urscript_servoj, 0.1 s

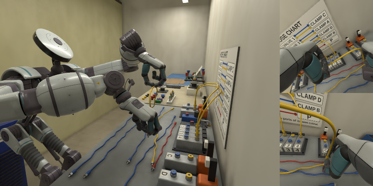R joints 128 56 -82 103 61 -72 78, 861 -264 116, 13 26 -96, 92 -39 2, 0, tips 24 42 133, 27 69 135, 9 56 78. L joints 141 16 -78 85 64 -94 68, 840 -97 279, 6 2 -100, -100 -4 -6, 0, tips 25 -48 134, 28 -66 137, 9 -56 79. Torso joints 280. Base. Camera 1027 -892 433, -30 93 -22, 95 32 1
servoj([2.2265, 0.9797, -1.4279, 1.7954, 1.0664, -1.2610, 1.3602]) # right
rq_move(255) # right
set_thumb([0.024, 0.042, 0.133]) # right
set_index([0.027, 0.069, 0.135]) # right
set_middle([0.009, 0.056, 0.078]) # right
servoj([2.4543, 0.2726, -1.3657, 1.4829, 1.1149, -1.6406, 1.1813]) # left
rq_move(255) # left
set_thumb([0.025, -0.048, 0.134]) # left
set_index([0.028, -0.066, 0.137]) # left
set_middle([0.009, -0.056, 0.079]) # left
set_torso([0.280])
set_base([0.000, 0.000, 0.0000])

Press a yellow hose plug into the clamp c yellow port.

servoj([2.2230, 0.9342, -1.4264, 1.6716, 1.0457, -1.2088, 1.4182]) # right
set_thumb([0.026, 0.052, 0.129]) # right
set_index([0.029, 0.059, 0.130]) # right
servoj([2.4659, 0.2209, -1.3674, 1.3739, 1.0927, -1.6121, 1.1495]) # left
set_thumb([0.025, -0.056, 0.130]) # left
set_index([0.029, -0.057, 0.131]) # left
set_middle([0.009, -0.055, 0.079]) # left
set_torso([0.276])
set_base([0.000, 0.000, -0.0004])
